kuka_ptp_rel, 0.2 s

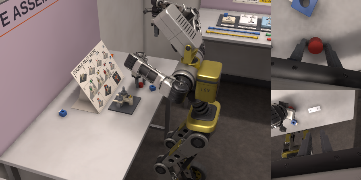R joints 143 64 -103 109 -56 115 -131, 321 -299 321, 0 0 -100, 1 -100 0, 22. L joints 104 -18 -118 73 -66 65 51, 379 -143 17, 0 0 -100, 51 86 0, 48. Torso joints 380. Base. Camera -211 1453 1190, 30 -76 -58, -94 -35 -2

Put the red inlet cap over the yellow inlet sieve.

L: GRIP(8.0)
